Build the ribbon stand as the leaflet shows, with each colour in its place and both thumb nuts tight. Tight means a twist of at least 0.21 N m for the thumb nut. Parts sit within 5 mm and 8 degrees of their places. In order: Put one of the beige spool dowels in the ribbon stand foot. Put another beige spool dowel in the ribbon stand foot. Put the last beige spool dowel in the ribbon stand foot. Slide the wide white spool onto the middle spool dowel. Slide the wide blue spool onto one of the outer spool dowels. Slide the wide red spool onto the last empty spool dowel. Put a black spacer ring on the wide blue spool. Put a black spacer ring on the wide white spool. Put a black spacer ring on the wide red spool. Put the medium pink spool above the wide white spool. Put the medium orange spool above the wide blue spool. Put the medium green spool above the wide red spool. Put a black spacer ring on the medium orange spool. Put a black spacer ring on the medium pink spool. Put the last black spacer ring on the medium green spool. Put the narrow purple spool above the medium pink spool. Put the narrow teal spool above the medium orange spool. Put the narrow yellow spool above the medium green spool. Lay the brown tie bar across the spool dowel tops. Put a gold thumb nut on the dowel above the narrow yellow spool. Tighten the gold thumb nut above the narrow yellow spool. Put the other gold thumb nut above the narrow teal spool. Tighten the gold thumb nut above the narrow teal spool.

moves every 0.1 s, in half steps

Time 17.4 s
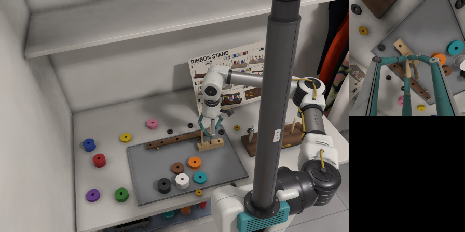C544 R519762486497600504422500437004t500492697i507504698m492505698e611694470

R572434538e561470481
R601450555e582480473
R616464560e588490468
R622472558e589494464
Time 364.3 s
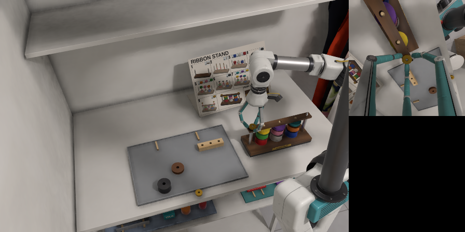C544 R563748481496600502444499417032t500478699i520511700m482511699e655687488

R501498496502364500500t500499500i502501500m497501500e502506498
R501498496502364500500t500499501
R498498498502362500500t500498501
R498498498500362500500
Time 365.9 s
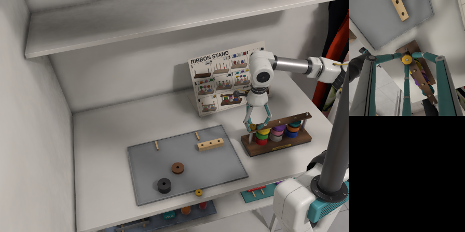C544 R574748483503600498566500575036t500475700i521512700m479512700e654692489

R500498498500364500500
R500498498500364500500
R498498498500364500500
R498498498500362500500
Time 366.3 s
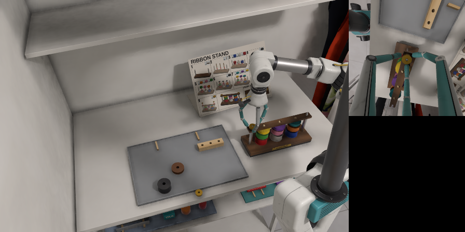C544 R571748487504600501484500599036t500475700i521512700m479512700e654693489

R499498496500362500500e504504499
R499498496500362500500
R499496496500362500500
R498496498500370500500
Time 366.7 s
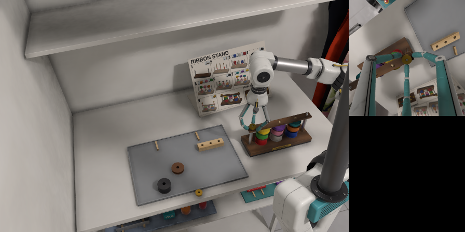C544 R567748487502600503419500559036t500475700i521512700m479512700e654694489

R498498498500406500500
hold
hold
Rt500503500i497499500m503499500
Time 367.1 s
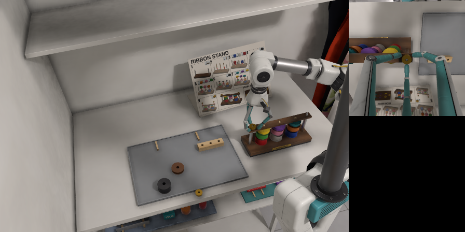C544 R565748487500600504402499522036t500475700i521512700m479512700e654695489

Rt500506500i495498500m504498500
Ri495497500m504498500
Rt500506500i496497500m504497500
Rt500500499i496497500m504497500
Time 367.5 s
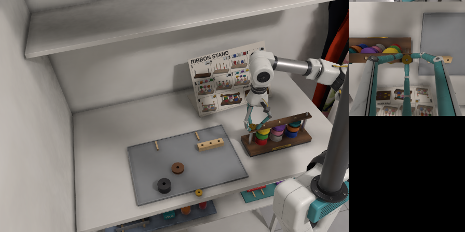C544 R565748486500600504402500521027t500480700i517510700m483510700e654695489

Rt500503499i498499499m501499499
Rt500509497i491495497m509495497
Rt500516495i484491493m516491493
Rt500519494i479488491m521488492
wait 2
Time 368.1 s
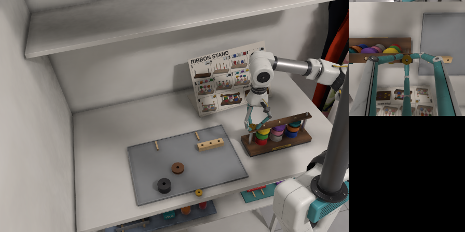C544 R565749486500600504402500521023t500482699i515509699m484509699e654695489

R498496498502546500500
R498496498502592500500e507492497
R498496498500628500500
R498496498500640500500i478491492m519487492
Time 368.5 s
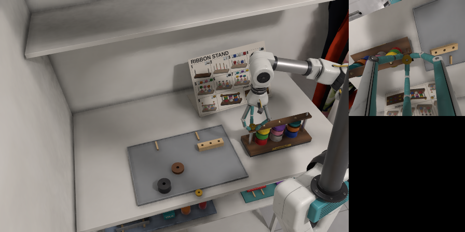C544 R567749487502600504418499557023t500482699i516507699m485510699e654694489

R498496498500644500500
R500496498500646500500
R500496498500648500500e509492497
R500496498500648500500
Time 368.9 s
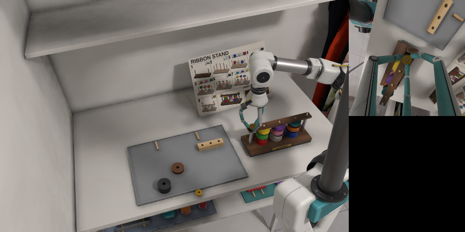C544 R571749487504600501486500599023t500482699i516508699m485510699e654694489

R500496498502648500500t500516495m519486492
R500496498502646500500
R500496498502646500500i477492492e507492497
R500496498500646500500
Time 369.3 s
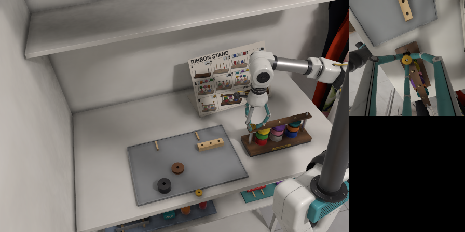C544 R574749483503600498564499577023t500482699i516508699m485509699e654692489

R500496498500646500500
R501496496500646500500
R501496496500646500500e507492497
R499496496500648500500
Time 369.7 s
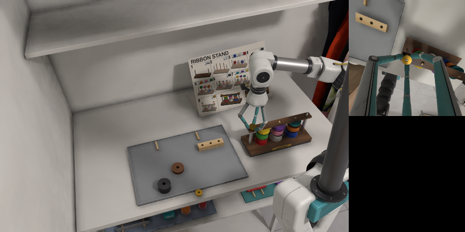C544 R572749479501600496600499504023t500482699i515508699m484509699e655691488

R499496496500648500500
R499496496500646500500
R499496496500646500500
R499494496502642500500e509490497
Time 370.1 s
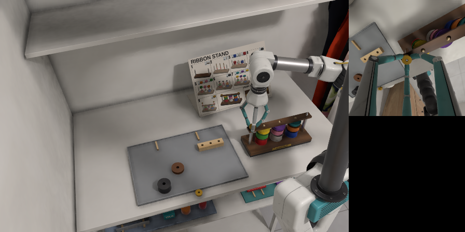C544 R569749477497600497570499429023t500482699i515509699m484509699e655690488

R499494496502624500500
R499494496500600500500
R499496496500582500500m520485491
R499496496500574500500
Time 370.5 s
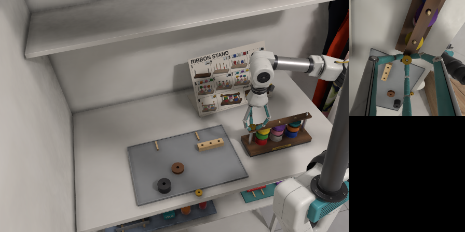C544 R565749478496600499514500401023t500482699i515509699m484509699e656689488

R499494496500572500500
R496494497500572500500
R496494497500572500500
R496496497500572500500e507490497
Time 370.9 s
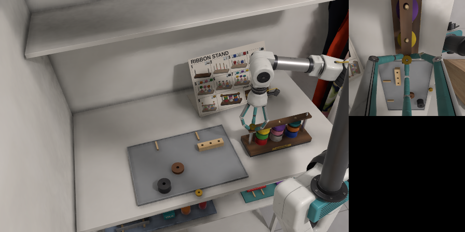C544 R564749479496600501473500404023t500482699i515509699m484509699e655689488

R498496498500570500500
R498494498500570500500
R498494498500570500500
R498494498502572500500
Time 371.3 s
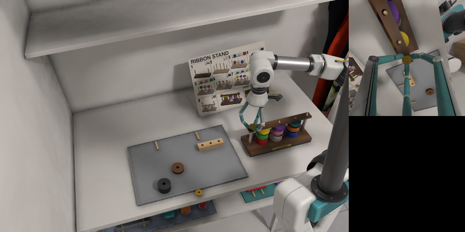C544 R563749481497600502438499422023t500482699i515509699m484509699e656687488

R498494498502572500500
R498494498502572500500
R498496498500570500500
R498496498500568500500
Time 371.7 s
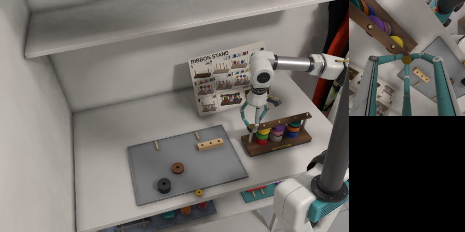C544 R563749483498600504412500453023t500482699i515509699m484509699e656687488

R498494498500548500500
hold
R498494498500510500500
hold
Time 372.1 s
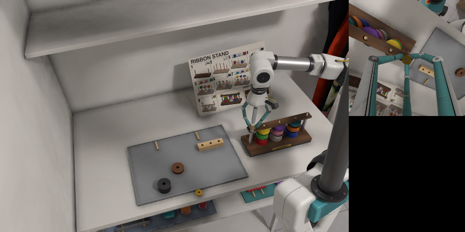C544 R564749484499600504404500473023t500482699i515509699m484509699e656686488

hold
hold
R498494498500486500500t500508498i488496496m511493496
R498494498500474500500t500499500i500500501m500500501
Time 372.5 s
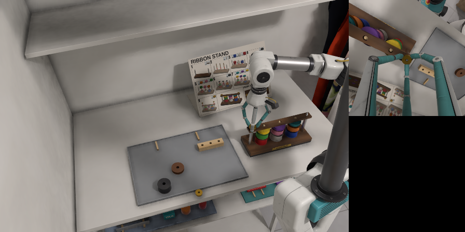C544 R563749484498600503405500470024t500482699i515509699m484509699e656686488

R498494498500476500500i501500500m499500500
R498494498502478500500t500499500i501500500m499501500
R498496498500454500500t500499499i501500499m499501499
R499496496500416500500t500498499i502501499m498502499e504502499
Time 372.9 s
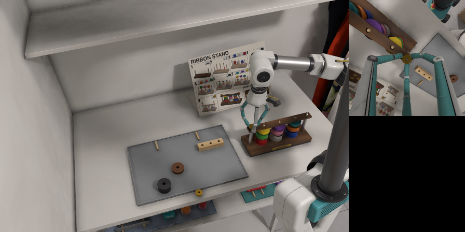C544 R563748483498600503413499452028t500479699i517510700m482510699e656687488

R501498496500388500500t500496500i504502500m497502500
R501498496500374500500i504502500m497502500
R500498498502370500500
R498498498502370500500
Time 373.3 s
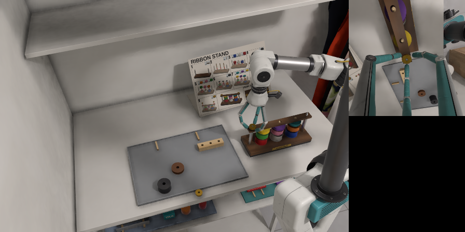C544 R563748480496600501465499406036t500475699i521512699m479512699e656688488

R498498498502370498500e502506500
R498498498500370498500
R498496498500370498500
R498498498500370500500
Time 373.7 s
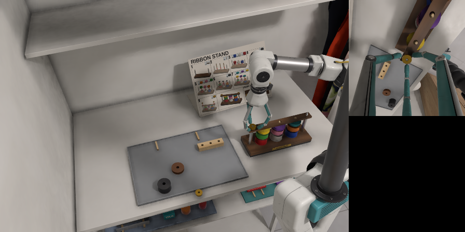C544 R566748477497600498537500407037t500475699i521512699m479512699e655689488

R501498496500368500500
R501498496500368500500e506508499
R501498496500368500500
R498496498500370500500
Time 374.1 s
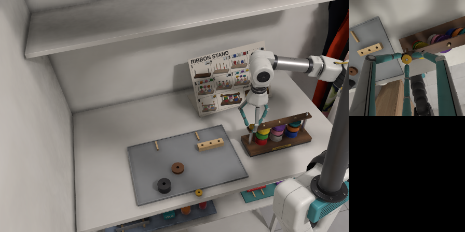C544 R570748477499600496590500457037t500475699i521512699m479512699e655690488

R498496498500370500500
R498498498500370500500e504506499
R498498498500370500500
R498498498500376500500
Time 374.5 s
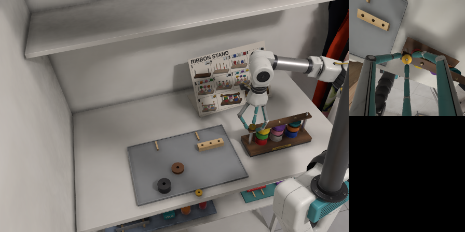C544 R573748479501600496598500521037t500475699i521512699m479512699e655691488

R499498496500410500500
hold
hold
Rt500502500i498499500m502499500
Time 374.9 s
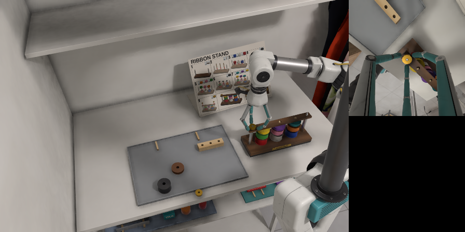C544 R574748481503600497582500557037t500475699i521512699m479512699e654692489

Rt500504500i496498500m504498500
Rt500504500i496498500
Rt500504500i496498500m504498500
Rt500504500i496498500m504498500
